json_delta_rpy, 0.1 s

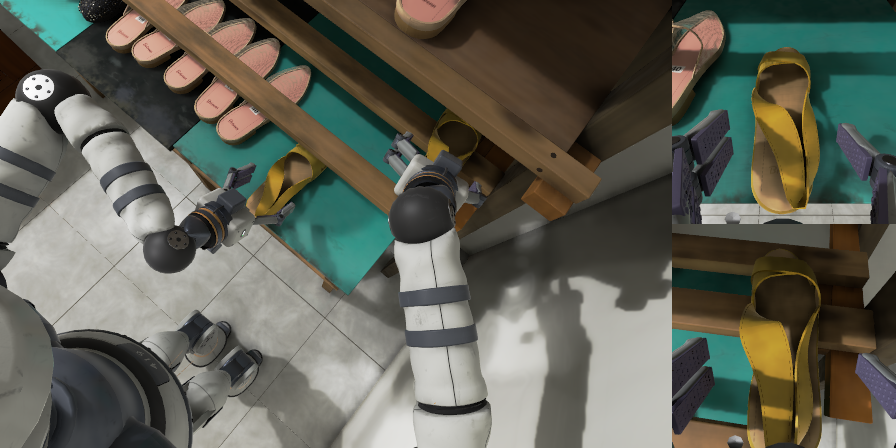R 614 -159 191, 70 9 -71, 13 -99 0, 120. L 428 60 57, 80 0 -60, 0 -100 0, 94. Camera 296 -158 726, 24 11 -96, 64 -76 7

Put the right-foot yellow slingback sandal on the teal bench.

{}
